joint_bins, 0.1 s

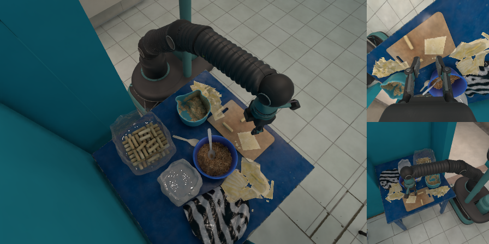R joints -87 40 40 4 100 117, 82 672 118, -7 1 -100, 49 87 -3, 38. Torso joints 94. Camera 423 738 764, -24 -33 -91, -76 65 -4

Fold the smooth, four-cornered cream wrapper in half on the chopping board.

127 127 141 125 115 128 100 128
